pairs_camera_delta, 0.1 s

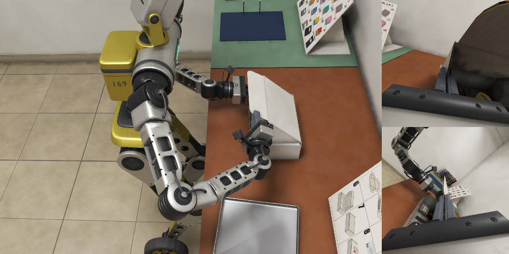R 211 -38 1379, 5 -74 67, 44 -58 -68, 2. L 277 -139 1593, 100 2 -2, -3 72 -69, 2. Base. Camera 1221, -7 -67 -74

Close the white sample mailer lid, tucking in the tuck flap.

R: position x=-1 y=+3 z=+4 rotation rx=-0.3 ry=+5.5 rz=-5.0 grip=-2 | L: position x=+1 y=+0 z=+2 rotation rx=-0.3 ry=-0.3 rz=+0.3 grip=-2 | base forward=+0 left=+0 turn_left=+0.0
